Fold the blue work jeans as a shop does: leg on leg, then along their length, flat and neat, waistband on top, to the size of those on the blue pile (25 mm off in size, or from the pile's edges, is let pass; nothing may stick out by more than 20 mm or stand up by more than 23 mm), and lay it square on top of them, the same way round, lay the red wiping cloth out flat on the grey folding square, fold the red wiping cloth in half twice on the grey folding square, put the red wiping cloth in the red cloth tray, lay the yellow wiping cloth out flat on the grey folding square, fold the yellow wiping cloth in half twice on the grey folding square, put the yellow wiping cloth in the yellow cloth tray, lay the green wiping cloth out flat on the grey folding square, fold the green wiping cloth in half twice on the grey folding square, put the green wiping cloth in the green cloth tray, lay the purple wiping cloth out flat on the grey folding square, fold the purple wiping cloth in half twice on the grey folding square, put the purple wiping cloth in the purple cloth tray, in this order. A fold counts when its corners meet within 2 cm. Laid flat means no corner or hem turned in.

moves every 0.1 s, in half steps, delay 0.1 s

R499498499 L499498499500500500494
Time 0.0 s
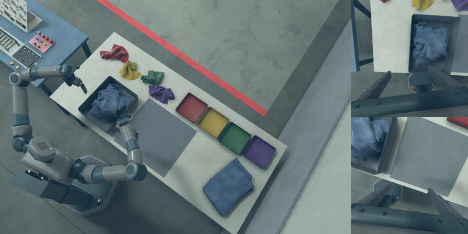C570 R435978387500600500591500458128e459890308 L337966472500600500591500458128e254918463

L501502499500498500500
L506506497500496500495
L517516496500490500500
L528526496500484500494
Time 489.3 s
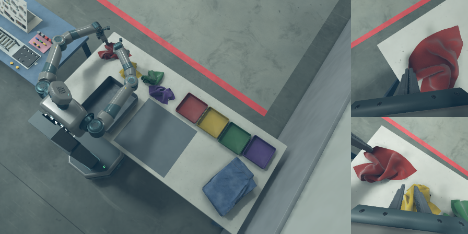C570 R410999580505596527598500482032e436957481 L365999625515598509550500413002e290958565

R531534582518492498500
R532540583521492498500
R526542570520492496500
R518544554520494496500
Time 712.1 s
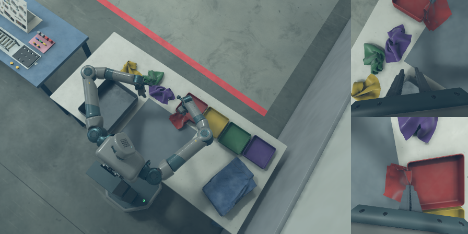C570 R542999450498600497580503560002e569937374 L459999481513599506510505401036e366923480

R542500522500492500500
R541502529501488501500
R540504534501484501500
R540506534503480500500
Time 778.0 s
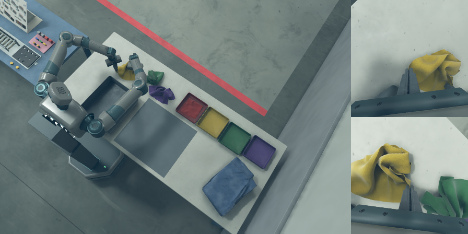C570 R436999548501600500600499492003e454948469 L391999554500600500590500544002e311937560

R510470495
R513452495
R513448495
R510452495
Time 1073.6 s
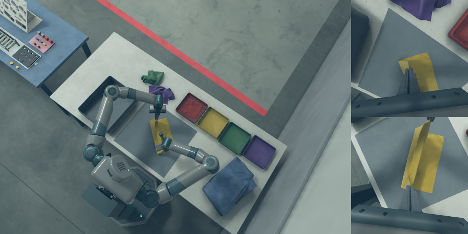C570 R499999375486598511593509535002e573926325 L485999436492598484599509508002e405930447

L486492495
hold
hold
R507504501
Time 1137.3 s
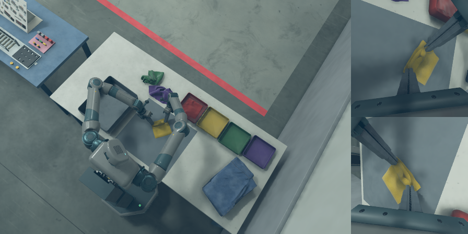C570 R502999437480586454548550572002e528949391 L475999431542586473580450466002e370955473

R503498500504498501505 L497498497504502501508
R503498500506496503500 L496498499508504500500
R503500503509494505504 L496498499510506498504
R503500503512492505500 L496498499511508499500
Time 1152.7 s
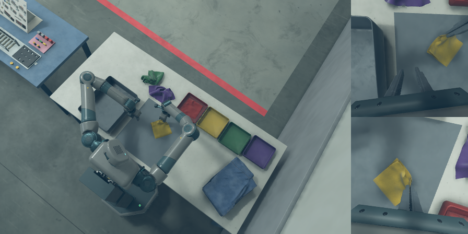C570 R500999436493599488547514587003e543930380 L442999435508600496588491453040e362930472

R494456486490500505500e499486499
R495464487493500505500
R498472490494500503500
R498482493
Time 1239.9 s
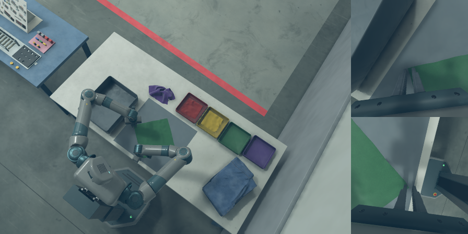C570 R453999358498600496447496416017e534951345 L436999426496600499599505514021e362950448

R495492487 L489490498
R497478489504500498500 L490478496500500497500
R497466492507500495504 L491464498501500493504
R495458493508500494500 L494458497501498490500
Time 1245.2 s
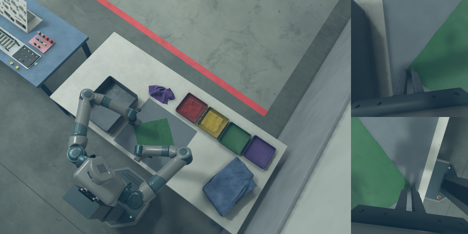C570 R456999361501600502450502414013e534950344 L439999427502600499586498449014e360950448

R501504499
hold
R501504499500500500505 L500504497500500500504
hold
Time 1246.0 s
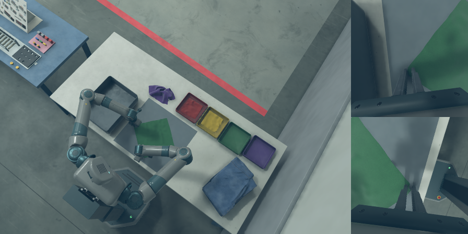C570 R457999361501600502450503414015e534950344 L439999427502600499586498449015e360950448

R500504497499500501504 L500504497500500500497
R500504494499500501507 L500504497500500500495
R500504494 L500504497
R498504493497500500503 L501504496499500501497
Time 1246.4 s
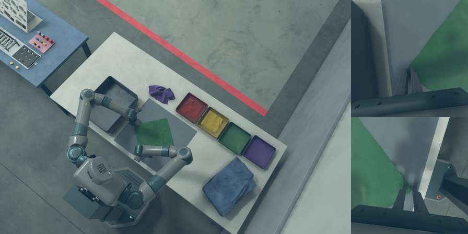C570 R457999361501600502450502414022e534950344 L439999427502600499586498449010e360950448

R498502493496500502500
R497502492 L503504494
R498498493496504502500 L503502494
R498494493499506501500 L505502494500500500495
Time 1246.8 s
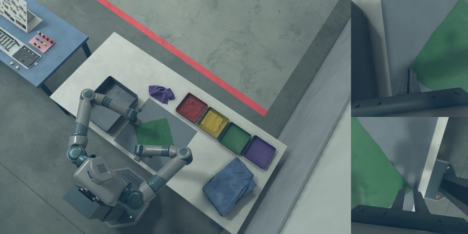C570 R456999361501600501449501414025e534950344 L440999427502600499586498449004e361950448

R498490496499512501500
R497484500500514500503 L505502494
R497484500500518500500
R496486502500520500500
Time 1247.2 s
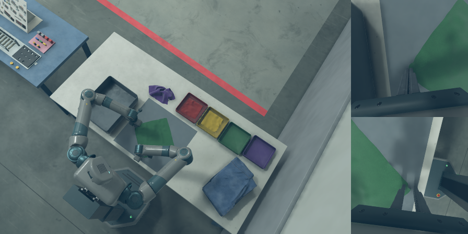C570 R456999360500600500444500417028e535950344 L440999426502600499586498449002e361950448

R497490500500526500500
R497494500500530500500
R497498503500536500500 L500500497
R497500503501542499500
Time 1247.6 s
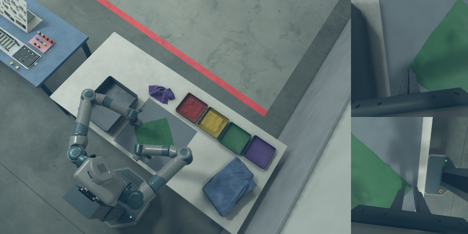C570 R455999361500600500433500425028e535950344 L441999426502600499586498449002e362950448

R497500506501546499500
R497500506501550499500
R500500506501550499500
R500500506501550499500
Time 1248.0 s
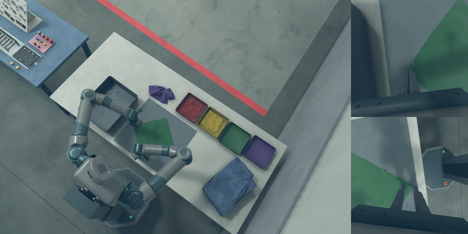C570 R455999362501600500417501444028e534953344 L441999426502600498586498449002e362950448

R500500506501546499500 L500498497
R499498504501542499500
R500498503501532499500
R500498503500524500500
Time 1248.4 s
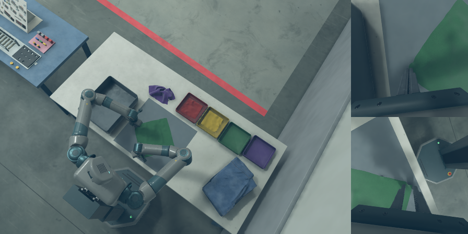C570 R455999363501600500406501466028e534955344 L441999426502600498586498449002e362950448

hold
hold
hold
hold
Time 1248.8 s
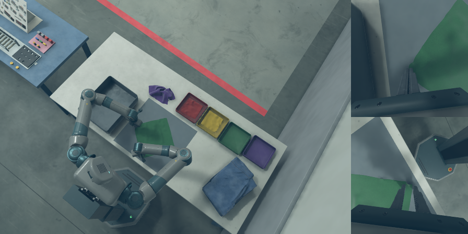C570 R455999364501600500404501474028e534956343 L441999426502600498586498449002e362950448

R500502497
R500504497
R500510497501500499500
R497512497
R497514497
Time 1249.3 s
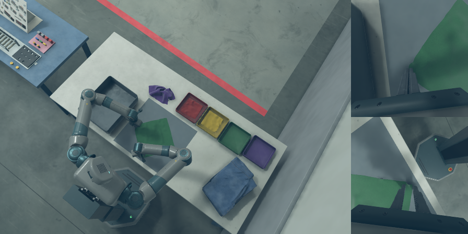C570 R455999364502600500404502474028e534956343 L441999426502600498586498449002e362950448

R498514496
hold
hold
R500504497500500500503
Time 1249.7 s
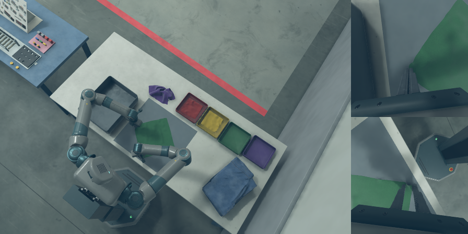C570 R455999363502600500404502474028e534958344 L441999426502600498586498449002e362950448

hold
R500504497500500500492
hold
R503506497500500500497
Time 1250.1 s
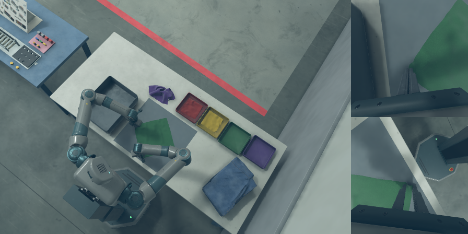C570 R455999363502600500404502474023e533958344 L441999426502600498586498449002e362950448

R504504498
R506504497500500500497
R507504498
R507504498500500500497 L501498499
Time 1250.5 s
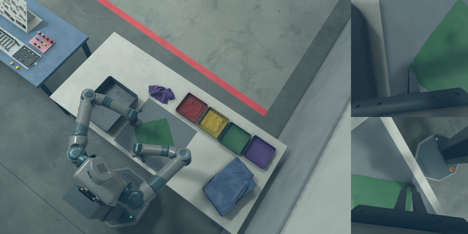C570 R455999364503600500404503474017e534958344 L441999426502600498586498449002e362950448

R508504500
R507504498500500500497
R507504498
hold
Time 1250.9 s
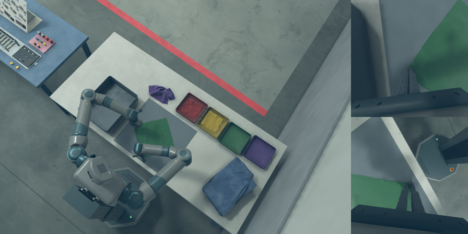C570 R456999364503600500404503474011e534957343 L441999426502600498586498449002e362950448

hold
hold
R503504497500500500497
hold
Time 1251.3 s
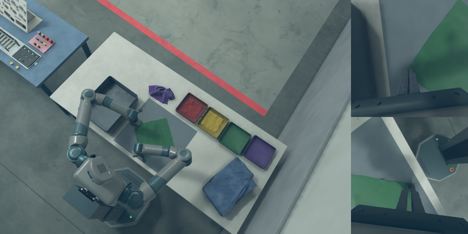C570 R457999364503600500404503474006e534957343 L441999426502600498586498449002e362950448

R504504498
hold
R506502500500500500497
R508502500
R508502500500500500505
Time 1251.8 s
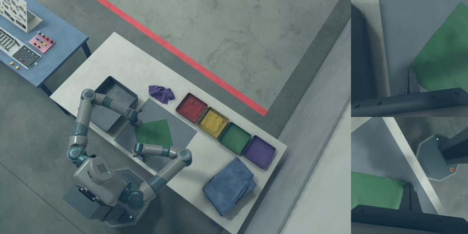C570 R457999364502600500404502474002e535957342 L441999426502600498586498449002e362950448

hold
hold
R503502497500500500497
hold
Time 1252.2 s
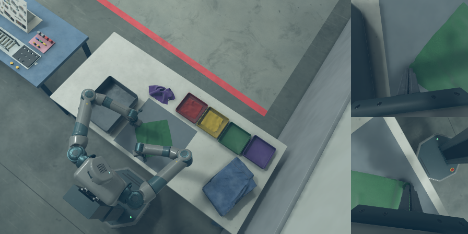C570 R458999364502600500404502474004e535957342 L441999426502600498586498449002e362950448

hold
R503502497
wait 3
R504496498 L501494499500498500500
R504488498 L503486500
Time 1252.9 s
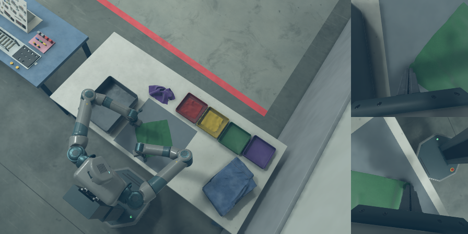C570 R458999364502600500404502474002e536957342 L441999426502600498586498449002e362950448

R507476498499500501500 L506476500497496500500
R508464500500500503500 L508466500494494500500e504482501
R510458501 L511460499492492500500
R511454502500500503500 L516456501489490501500
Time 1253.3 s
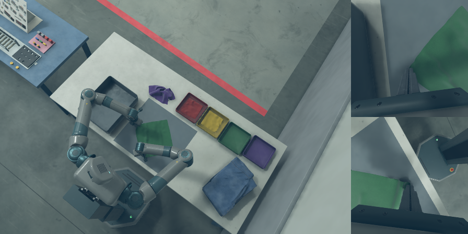C570 R459999364502600500404502474002e537955341 L441999426502600497587497451002e362948448

R514454502499500504500 L517456502489488501500
R517456502 L517458502487484502500
R521458503499500504500 L520458502489480503500
R521458503499500504500 L523456502487476505500
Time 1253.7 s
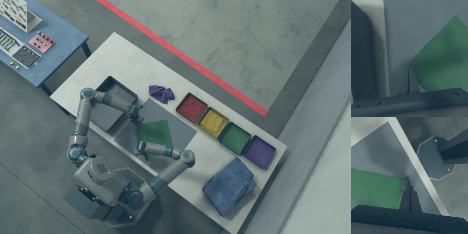C570 R461999365500600500404500474002e540949338 L444999427502600491590495457002e362945448

R526458504497500506500 L526454504486472506500
R527458503497500506500 L524456506486470506500
R527462503497500506500 L527460506486468506500
R529466504499500504500 L526464504486468506500e527488500
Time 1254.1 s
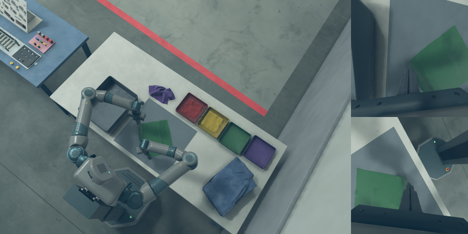C570 R465999366497600499404497474002e543944334 L448999428500599484595495470002e365943448

R529468504499500504500 L527468503486466509500
R530470506499500507500 L529470504488464510500
R530472506 L530470506489462512500
R531474504499500507500 L531470504491460513500
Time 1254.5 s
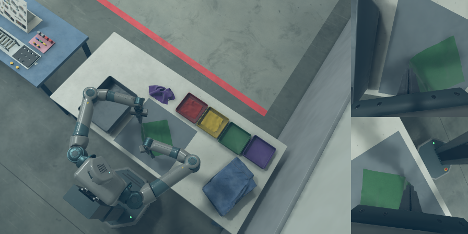C570 R469999367494600498404494474002e547941329 L452999429500597477599498488002e368941448

R529476504 L533474503491462513500
R529478504499500504500 L530478503491464513500
R521482503499500504500 L526484502493472510500
R517488502 L517488502495478506500
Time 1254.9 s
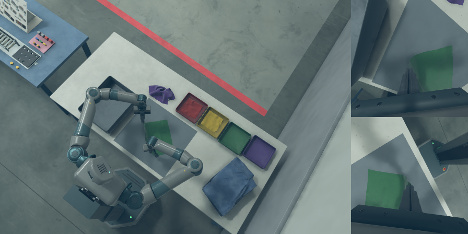C570 R474999368491600498404491474002e550939323 L457999430498596471600505508002e374940447

R508492500 L510492501
L503496500499494501500
hold
hold
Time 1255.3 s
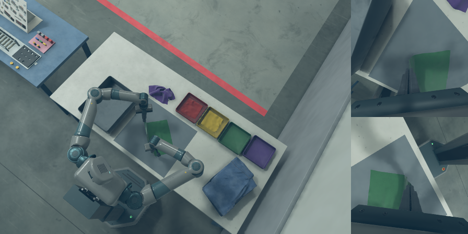C570 R476999368490599497404489474002e551938321 L459999430498595469598508517002e376940447

hold
L500498497
hold
hold
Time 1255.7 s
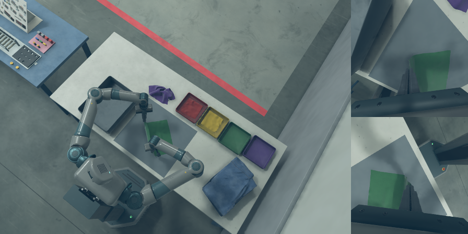C570 R476999368490599497404489474002e551938321 L459999430498595469598508517002e376940447

hold
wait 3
B502499500
B509492500
B521482501
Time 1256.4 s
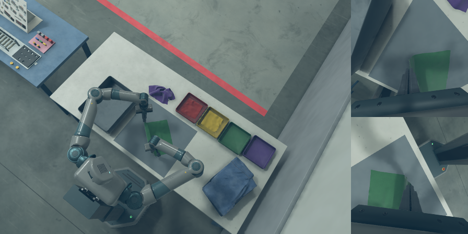C570 R476999368490599497404490474002e551938321 L459999430498595469598508517002e377940447

B533474502
B539470502
B537470502
B528477502
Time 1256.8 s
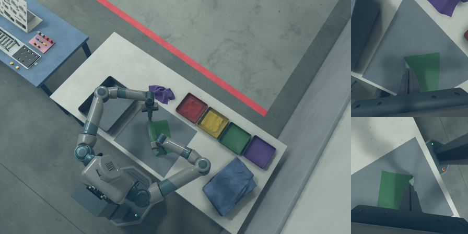C570 R491999373490599497404490473002e566939325 L474999434498595469598508518002e391940451

B515488501
hold
hold
hold
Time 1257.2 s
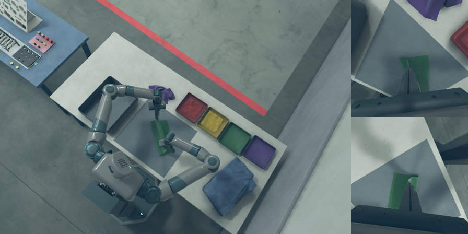C570 R501999376489599497404489473002e576938329 L483999437497595469598508518002e399940454

L504502501
hold
hold
hold
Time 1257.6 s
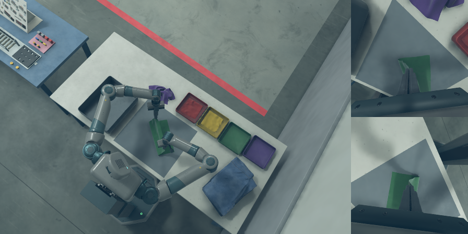C570 R500999376490599497404489473002e575938329 L482999437498595469598508518002e400940454

hold
hold
hold
hold
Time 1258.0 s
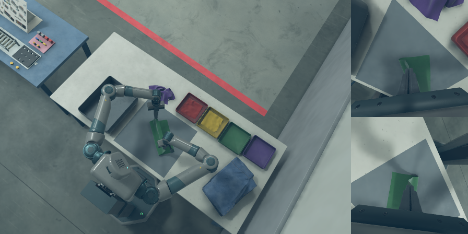C570 R500999375490599497404490473002e575938329 L482999437498595469598508518002e400940454

hold
hold
hold
hold
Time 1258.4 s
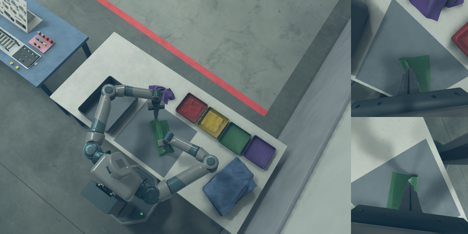C570 R500999376490599497404489473002e575938329 L482999437498595469598508518002e400940454

hold
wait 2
R501500499 L501500499500496503500
R503502497500500503500 L503502500500490506500
R507506498497500506500 L508504500502482513500
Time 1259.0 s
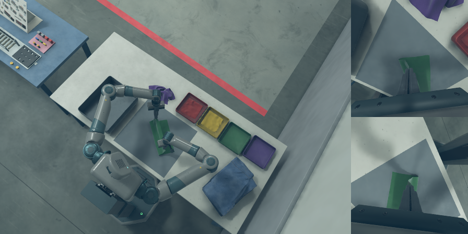C570 R500999376490599497404489473002e575938329 L482999437498595469598508518002e400940454

R511508497498502509500 L511508502504474517500
R515510498496502510500 L517510502504466522500
R518512498498502511500 L520514502504462525500
R520514496496500513500 L519514503504458528500
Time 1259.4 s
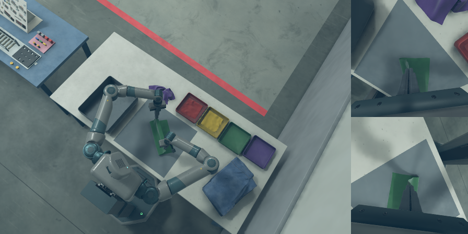C570 R502999376486599496405486474002e577940326 L484999438494595469594516530002e404940453

R520516496496500513500 L519514503504456528500
R520514496496500513500 L519512503504458525500
R515512498498502511500 L517510502504462522500
R511510497498502509500 L513508501504470520500
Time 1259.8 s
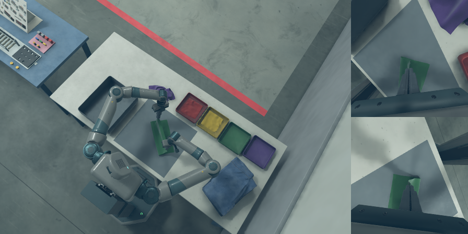C570 R505999375480598494406479474002e579943321 L487999438487594469582528550002e413940450

R507506498 L508506500503478514500
R504504498499500504500
hold
hold
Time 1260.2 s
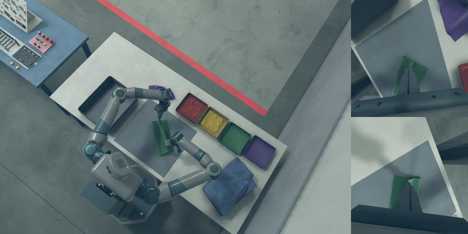C570 R507999375476597493406475475002e580945318 L489999439483593468571534562002e418941449

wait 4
R496498499
hold
hold
hold
